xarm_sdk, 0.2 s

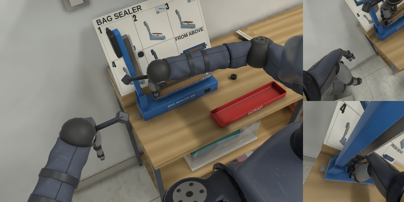R 579 97 89, 0 1 -100, 96 -29 0, 22, tips 15 28 124, 24 66 126, 7 65 126, -10 40 65, -22 39 60. L 395 358 184, 0 0 -100, -100 0 0, 70, tips 15 -4 125, 24 -89 126, 6 -89 125, -10 -40 66, -22 -39 60. Base. Camera -74 310 810, 64 -19 -74, -41 -90 -12
right.set_servo_cartesian([579.1, 97.3, 89.1, -179.8, -0.3, 73.4])
right.set_gripper_position(198)
right.move_thumb(14.8, 28.5, 124.4)
right.move_index(23.8, 66.2, 125.6)
right.move_middle(6.5, 65.4, 125.7)
right.move_ring(-10.3, 40.3, 65.3)
right.move_little(-21.7, 38.5, 59.5)
left.set_servo_cartesian([395.2, 358.5, 184.2, 179.9, 0.0, -89.9])
left.set_gripper_position(620)
left.move_thumb(15.2, -4.2, 124.5)
left.move_index(23.7, -89.0, 125.6)
left.move_middle(6.0, -89.5, 125.3)
left.move_ring(-9.9, -40.0, 65.6)
left.move_little(-21.7, -38.8, 59.9)
base.move(0.0, 0.0, 0.0)

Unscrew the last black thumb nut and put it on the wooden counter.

right.set_servo_cartesian([578.7, 96.7, 88.9, -180.2, 0.0, 79.9])
right.set_gripper_position(48)
right.move_thumb(15.8, 36.5, 122.4)
right.move_index(22.8, 61.2, 124.6)
right.move_middle(6.5, 61.4, 123.7)
right.move_ring(-10.3, 40.2, 63.3)
right.move_little(-20.7, 39.5, 57.5)
left.set_servo_cartesian([395.1, 357.7, 184.6, 180.0, 0.0, -89.9])
left.set_gripper_position(624)
left.move_thumb(15.4, -3.8, 124.5)
left.move_index(23.7, -89.2, 125.5)
left.move_middle(6.0, -89.6, 125.3)
left.move_ring(-9.9, -40.1, 66.2)
left.move_little(-21.2, -39.0, 59.8)
base.move(-0.1, 0.0, 0.0)
